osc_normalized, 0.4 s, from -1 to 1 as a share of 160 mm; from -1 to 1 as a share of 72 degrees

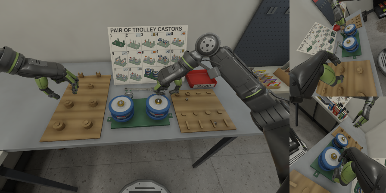R 442 -85 120, 2 1 -100, -14 99 0, 12, tips 18 28 107, 17 66 108, 7 43 74, -10 40 66, -22 39 59. L 397 280 177, 2 -1 -100, -56 83 -1, 40, tips 15 -20 124, 24 -74 126, 7 -75 126, -10 -40 66, -22 -39 59. Base. Head 0 48. Camera 101 2 489, 67 0 -75, 0 -100 0

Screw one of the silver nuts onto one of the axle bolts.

[0.290, -0.502, -0.220, -0.004, 0.010, 0.107, 0.74, 0.000, 0.000, 0.000, 0.000, 0.000, 0.000, 0.000, 0.000, 0.000, 0.000, 0.000, 0.000, 0.000, 0.000, 0.000, 0.001, -0.002, 0.000, 0.000, 0.000, 0.000, 0.18, 0.000, 0.000, 0.000, 0.000, 0.000, 0.000, 0.000, 0.000, 0.000, 0.000, 0.000, 0.000, 0.000, 0.000, 0.000, 0.000, 0.000, 0.000, 0.000, 0.000]
